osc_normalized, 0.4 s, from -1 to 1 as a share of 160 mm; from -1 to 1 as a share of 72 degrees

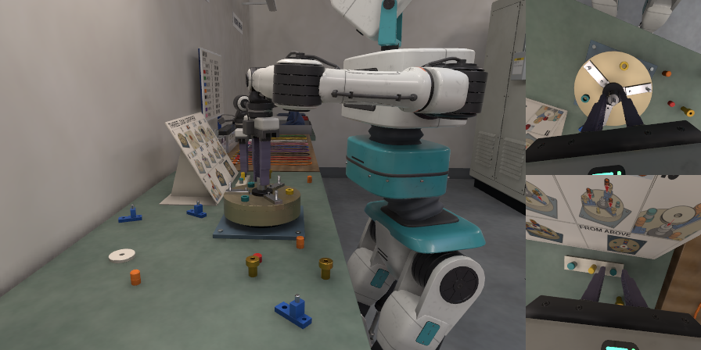R 394 -510 866, 0 0 -100, -22 -98 0, 38. L 388 -46 946, 0 0 -100, -27 96 0, 34. Base. Camera 509 881 1192, -13 -96 -24, -99 14 -1

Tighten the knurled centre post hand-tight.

[0.000, 0.000, 0.000, 0.000, 0.000, 0.000, 0.41, 0.000, -0.004, 0.000, -0.003, 0.004, 0.648, 0.47, 0.000, 0.000, 0.000]
